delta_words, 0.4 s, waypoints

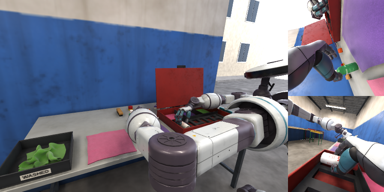R 303 484 938, -25 78 -57, -79 -50 -35, 40, tips 22 26 153, 30 87 155, 6 87 155. L -38 429 931, -54 41 74, -81 1 -59, 72, tips 22 -12 153, 30 -104 155, 6 -104 154. Base. Camera 1361, 1 28 96, 100 -2 0

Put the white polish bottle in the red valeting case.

R right 0 open 4t500498500i500502500m500502500 L right 0 open 1t500500500i500500500m500501500 B500500500
